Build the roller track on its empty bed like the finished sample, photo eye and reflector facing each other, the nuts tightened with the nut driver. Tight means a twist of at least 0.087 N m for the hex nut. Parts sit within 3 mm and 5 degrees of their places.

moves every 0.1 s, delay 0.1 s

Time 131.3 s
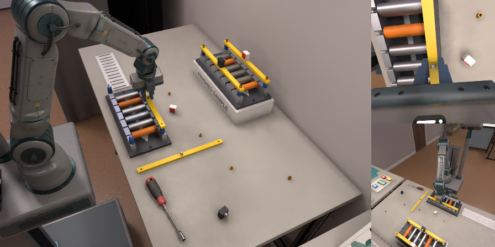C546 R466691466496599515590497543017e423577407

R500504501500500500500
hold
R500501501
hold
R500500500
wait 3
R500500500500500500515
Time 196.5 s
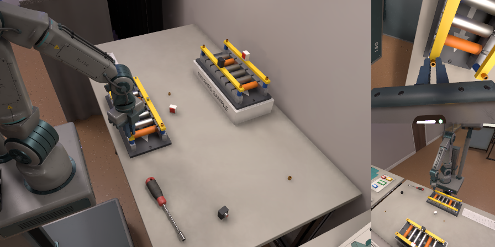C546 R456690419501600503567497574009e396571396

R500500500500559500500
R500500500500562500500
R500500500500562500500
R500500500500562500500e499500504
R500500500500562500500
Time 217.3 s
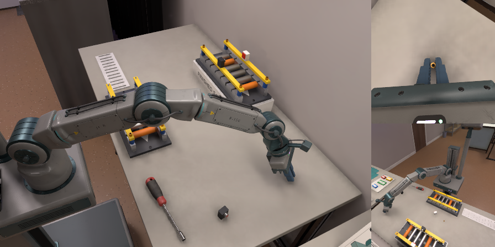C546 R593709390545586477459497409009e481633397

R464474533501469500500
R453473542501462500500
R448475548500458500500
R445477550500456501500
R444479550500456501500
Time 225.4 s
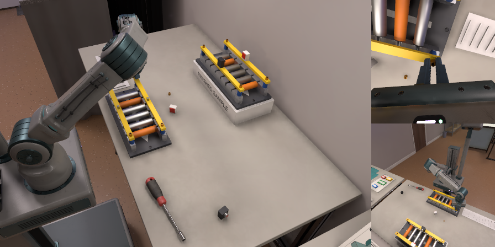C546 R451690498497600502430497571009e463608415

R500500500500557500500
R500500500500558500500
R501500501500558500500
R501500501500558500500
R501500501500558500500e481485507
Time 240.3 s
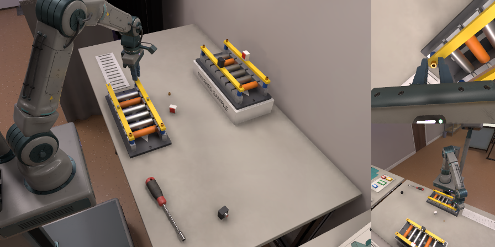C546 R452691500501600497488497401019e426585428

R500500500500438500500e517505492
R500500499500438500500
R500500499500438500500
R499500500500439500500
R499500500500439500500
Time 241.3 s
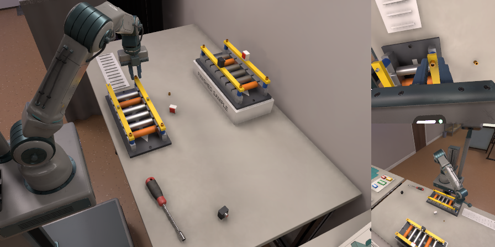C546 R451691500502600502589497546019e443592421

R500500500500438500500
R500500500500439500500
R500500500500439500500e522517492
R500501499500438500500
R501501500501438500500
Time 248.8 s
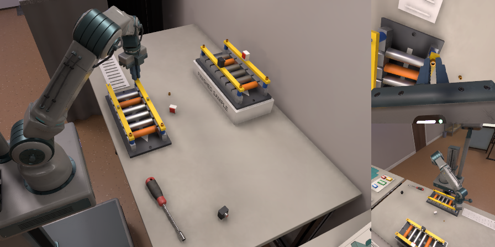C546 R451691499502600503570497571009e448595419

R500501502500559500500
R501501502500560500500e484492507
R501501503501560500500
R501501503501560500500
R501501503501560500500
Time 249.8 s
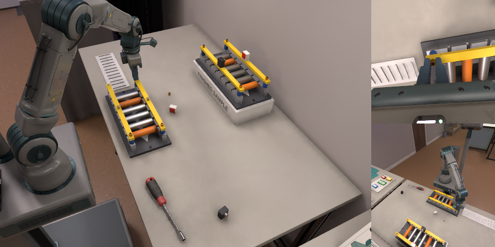C546 R451691500501600497526497403009e429586427

R502501502500560499500
R502501501500560499500
R502501501500560499500
R502501500500560500500
R502501500500560500500
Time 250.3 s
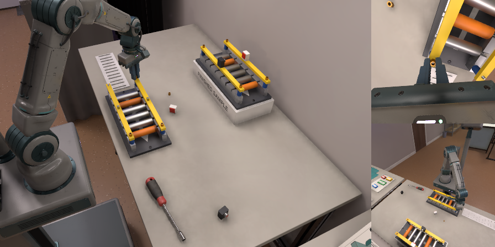C546 R452691499498600497428497430009e423585430

R502501500500560500500
R502501499500556499500
R502501499499536499500
hold
R501501499500502500500e503501499
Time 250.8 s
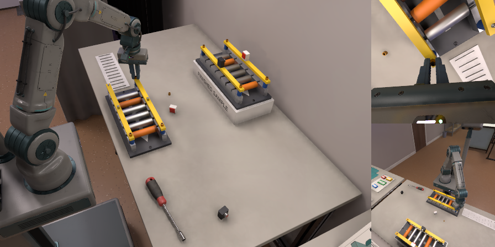C546 R452691499497600500400497507009e417585433

R501501499500500500500
hold
R500500500500500500500
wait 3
R500500500500499500514
R501500500500500500510
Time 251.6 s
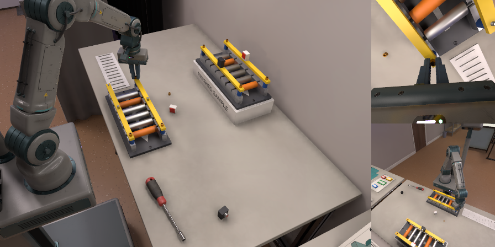C546 R452691499497600500400497508009e417585433

R501500500500500500500
hold
hold
hold
R500489500
R502480499500497500500
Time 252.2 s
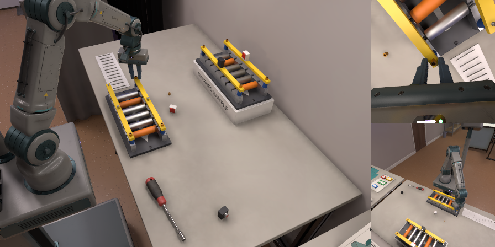C546 R452691499497600500400497508019e418585433

R511479499500487500500
R522487499500475500511
R533497499500464500500
R539505497500457500500
R543511496500454500500
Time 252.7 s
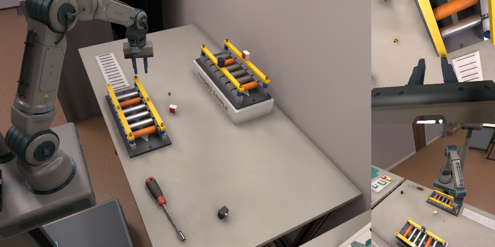C546 R460684499497600499403497477030e421585431

R545515497500454500500
R546519498500455500500
R544522498500460499500
R530525499500474499500
R515523499501488500500
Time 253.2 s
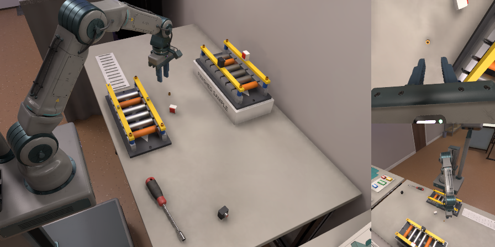C546 R482692498499600497447496415030e438594433

R504514500
R501505500
hold
R499500500
R500501499
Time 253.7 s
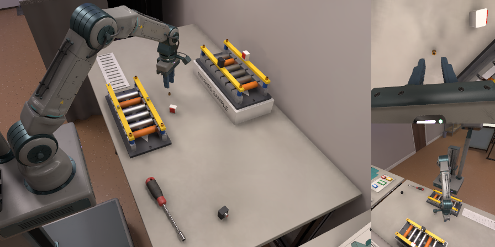C546 R486699498499600497456497410030e442598434

R500507499
R500515499499499499500
R499525498e508509504
R499529498499498500500
R500524498500499500500
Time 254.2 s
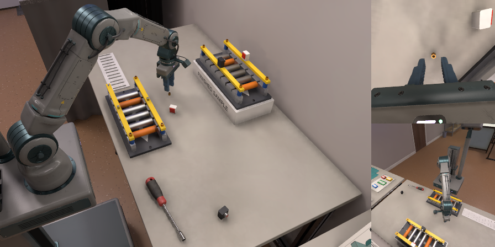C546 R486704498500600496457497410030e443599435

R501516499
R500507500
R500503499
hold
hold
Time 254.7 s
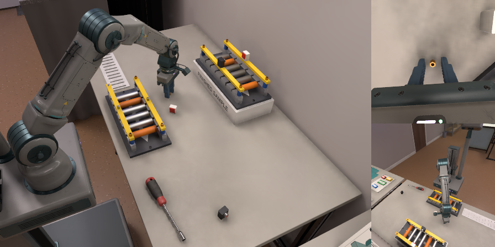C546 R486712497500600496458497409030e445602437

R500500500500500500470
hold
hold
hold
hold
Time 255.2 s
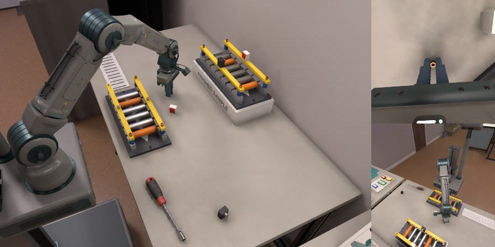C546 R486712497500600496458497409009e445602437

hold
R497491499500494500500
R494481498500485500500
R489475497500472500500
R484476497500460501500
R481479497499453501500
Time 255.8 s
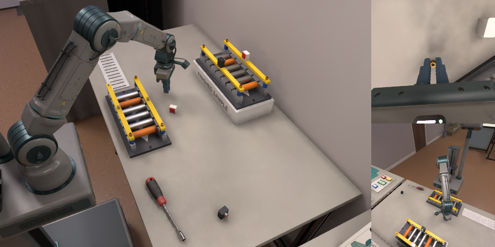C546 R483705497501600497485497401009e444599433

R479482497499450500500
R479483497500449500500
R479485497500449501500
R480485497500449501500e501493483
R479487497500449500500e502494484
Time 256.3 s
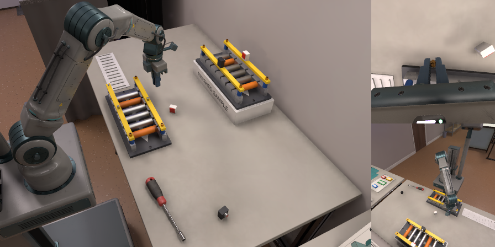C546 R472696496503600498567497426009e442593425

R479488496500449500500
R479489496499450500500
R480490497499450500500
R480490497500449501500
R480489496500449501500e505499486
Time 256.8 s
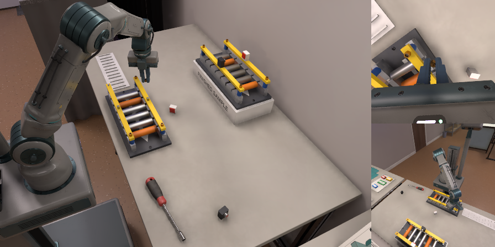C546 R461690494504600501600496506009e442590418

R479490496500449500500e505500487
R478491497500449500500e505500488
R478491497499449500500e506501490
R478491496499449501500
R478492496500449501500
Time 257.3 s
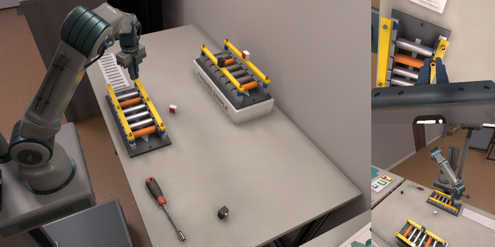C546 R450685491502600503557497582009e444590411

R478493496500449501500
R478493496500450500500
R478494497500450500500e514509494
R477494497500449500500e516512495
R476495497500449501500
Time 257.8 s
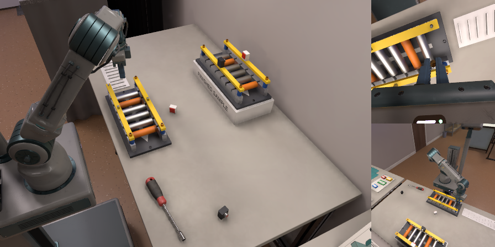C546 R439681489499600503471497596009e449592407

R475496496500450500500
R475496495500453500500
R476498495499458500500
R482506496499473501500
R488514497500488501500
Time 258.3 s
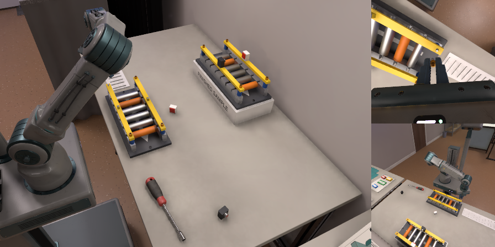C546 R427680486497600500411498545009e456598407

R495511499
hold
R500500500500500500500
hold
R500502500
R500510501
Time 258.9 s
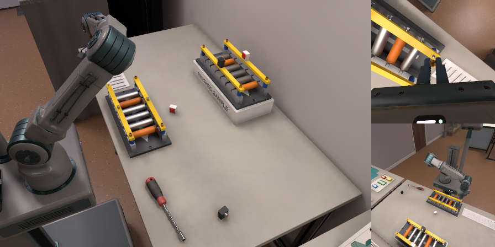C546 R425683486497600500408497540009e458600408

R500518501
R500519500
R500515500
R500508500
hold
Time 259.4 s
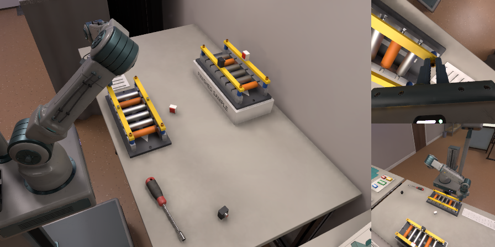C546 R425690486497600500408497540009e459602411

R500503500
hold
R500503500500504499500e500501501
R500503500500524499500
R500503500500545500500
R500503500500558500500
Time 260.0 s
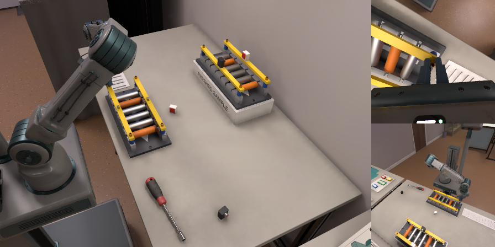C546 R425690486497600501419497558009e458601411

R500503500500560500500
R500502500500561500500
R500502501500561500500e470480505
R500502501500561499500
R500502501500561500500
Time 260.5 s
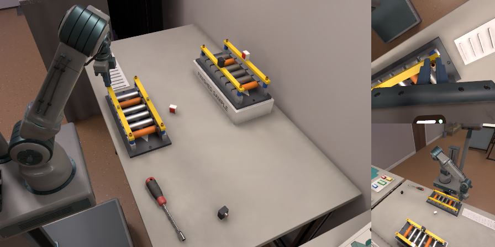C546 R424691486499600503510497599009e443589412

R500502501500561500500
R500502501500561500500
R500502501500561500500e477490506
R500502500500561500500
R500502500500561500500
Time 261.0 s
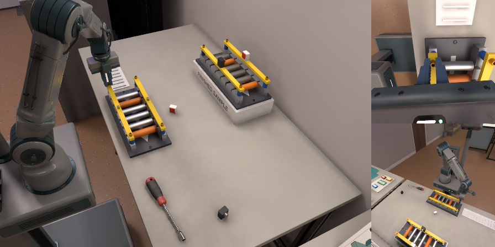C546 R424691487502600502592497540009e428582414

R500502500500561500500
R500502500500560500500
R500502500500560500500
R500502500500561500500
R500502500500561500500e490498504
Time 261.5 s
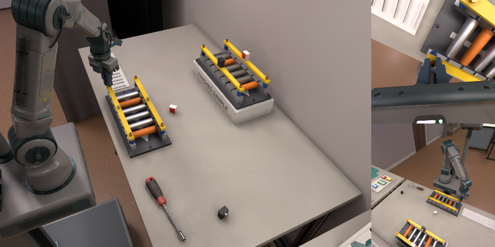C546 R425691488503600499580497440009e419579416

R500502500500561500500
R500502500500561500500
R500502500500561500500
R499502500500561500500
R499502500500561500500
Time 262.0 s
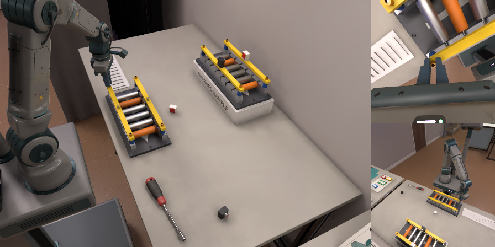C546 R426691487501600497487497401009e413577418

R499501500500561500500
R499500500500561500500
R499499500500561500500
R499498500500560500500
R499496500500556500500
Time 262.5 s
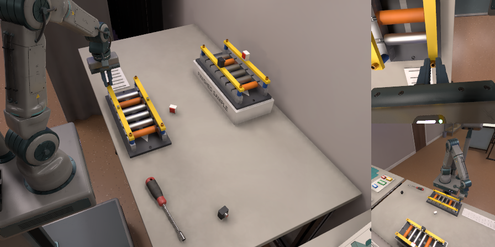C546 R426691486497600498407497464009e408577419

R500496500500537499500
hold
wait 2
R500500499500500500500
hold
hold
